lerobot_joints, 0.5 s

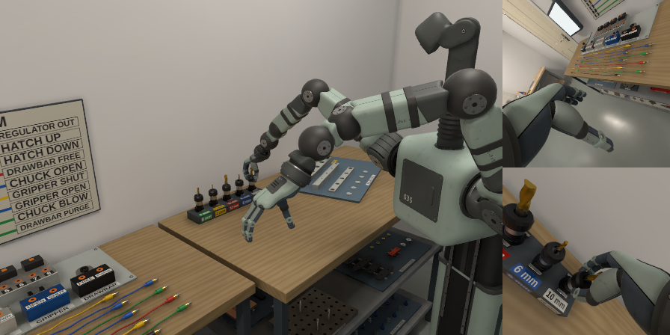R joints 143 43 -49 85 0 -5 10, 343 -711 943, 0 1 -100, 36 -93 -1, 28, tips 12 19 104, 20 59 105, 5 60 105, -8 34 49. L joints 153 1 32 91 32 -25 0, 570 71 1155, 0 0 -100, -100 0 0, 81, tips 13 10 103, 18 -89 104, 3 -89 105, -11 -90 102. Torso joints 743. Base. Camera 848 796 1579, -30 -89 -35, -94 33 -3
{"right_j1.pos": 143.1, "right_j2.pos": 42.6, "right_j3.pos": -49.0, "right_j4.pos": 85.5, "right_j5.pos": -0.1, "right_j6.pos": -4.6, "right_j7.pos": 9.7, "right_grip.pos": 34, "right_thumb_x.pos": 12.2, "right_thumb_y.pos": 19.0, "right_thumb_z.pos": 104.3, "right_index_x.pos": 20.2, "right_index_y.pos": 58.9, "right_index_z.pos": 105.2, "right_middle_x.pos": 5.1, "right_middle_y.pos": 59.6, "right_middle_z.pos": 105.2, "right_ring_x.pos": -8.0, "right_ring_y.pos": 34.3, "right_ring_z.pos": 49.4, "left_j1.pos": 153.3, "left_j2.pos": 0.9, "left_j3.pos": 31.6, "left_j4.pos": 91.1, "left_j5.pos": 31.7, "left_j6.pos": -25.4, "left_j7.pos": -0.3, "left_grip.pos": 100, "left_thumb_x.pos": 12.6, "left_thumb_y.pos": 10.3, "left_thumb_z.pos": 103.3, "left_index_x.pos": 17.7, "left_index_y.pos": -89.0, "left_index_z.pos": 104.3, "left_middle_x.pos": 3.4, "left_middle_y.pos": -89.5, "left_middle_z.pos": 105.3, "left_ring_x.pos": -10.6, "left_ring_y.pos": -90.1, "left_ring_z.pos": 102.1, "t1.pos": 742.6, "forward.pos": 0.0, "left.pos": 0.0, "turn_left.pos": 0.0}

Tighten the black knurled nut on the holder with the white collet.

{"right_j1.pos": 123.6, "right_j2.pos": 38.6, "right_j3.pos": -30.8, "right_j4.pos": 66.1, "right_j5.pos": 34.4, "right_j6.pos": -33.7, "right_j7.pos": 50.1, "right_grip.pos": 14, "right_thumb_x.pos": 16.8, "right_thumb_y.pos": 47.4, "right_thumb_z.pos": 94.3, "right_index_x.pos": 17.9, "right_index_y.pos": 44.0, "right_index_z.pos": 100.9, "right_middle_x.pos": 5.1, "right_middle_y.pos": 45.3, "right_middle_z.pos": 99.9, "right_ring_x.pos": -9.0, "right_ring_y.pos": 35.3, "right_ring_z.pos": 48.4, "left_j1.pos": 153.4, "left_j2.pos": 1.0, "left_j3.pos": 31.6, "left_j4.pos": 91.3, "left_j5.pos": 31.7, "left_j6.pos": -25.3, "left_j7.pos": -0.2, "left_grip.pos": 100, "left_thumb_x.pos": 12.6, "left_thumb_y.pos": 10.3, "left_thumb_z.pos": 103.3, "left_index_x.pos": 17.8, "left_index_y.pos": -89.0, "left_index_z.pos": 104.3, "left_middle_x.pos": 3.4, "left_middle_y.pos": -89.5, "left_middle_z.pos": 105.3, "left_ring_x.pos": -10.6, "left_ring_y.pos": -90.1, "left_ring_z.pos": 102.1, "t1.pos": 742.7, "forward.pos": 0.0, "left.pos": 0.0, "turn_left.pos": 0.0}
